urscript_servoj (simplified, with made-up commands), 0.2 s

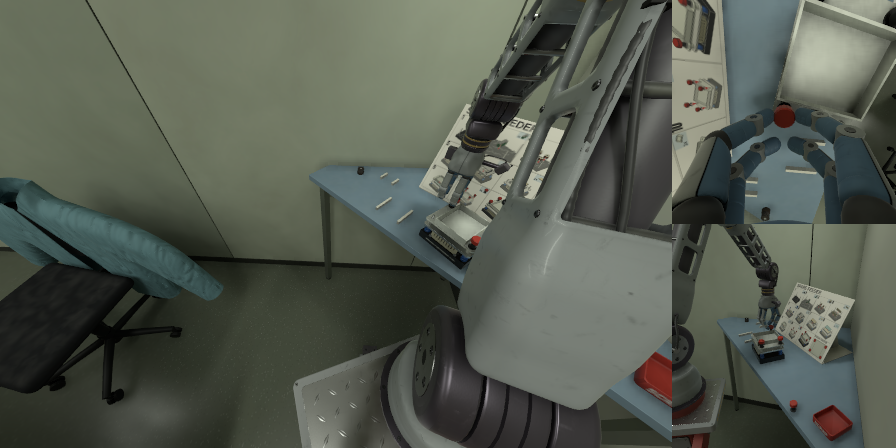R joints 38 23 113 0 44 -160, 688 -304 113, 0 0 -100, -53 85 0, 20, tips 19 -17 146, 18 19 146, -18 11 145, -18 -12 145. Torso joints 355. Base. Camera 307 166 527, 66 -21 -73, -30 -95 0
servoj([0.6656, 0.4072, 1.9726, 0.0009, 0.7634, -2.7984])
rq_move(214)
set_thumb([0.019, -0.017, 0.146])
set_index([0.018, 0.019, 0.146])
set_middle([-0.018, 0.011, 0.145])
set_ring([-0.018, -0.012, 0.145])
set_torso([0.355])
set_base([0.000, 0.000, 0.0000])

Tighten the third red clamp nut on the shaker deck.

servoj([0.6764, 0.4183, 1.9535, 0.0022, 0.7709, -2.3303])
rq_move(246)
set_thumb([0.019, -0.006, 0.142])
set_index([0.018, 0.002, 0.140])
set_middle([-0.018, 0.001, 0.140])
set_ring([-0.018, -0.001, 0.140])
set_base([0.000, 0.000, 0.0003])
